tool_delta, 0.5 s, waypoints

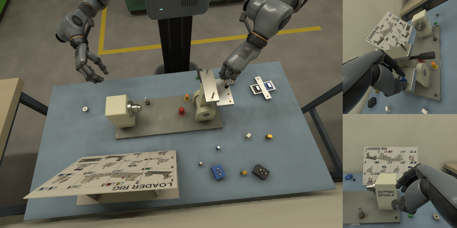R -319 559 424, 58 74 -35, -24 -26 -94, 29, tips 17 24 124, 26 69 125, 6 70 125, -13 40 66. L 183 537 385, -6 100 -4, 72 7 69, 2, tips 18 -34 123, 25 -60 125, 6 -45 64, -14 -43 57. Base. Camera 752, -5 92 40, 100 5 0

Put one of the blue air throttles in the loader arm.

R500500500500500500501t500500500i500500500m500500500r500500500 L499503509502499500498t502493498i499508498m500500500r500500500 B500500500
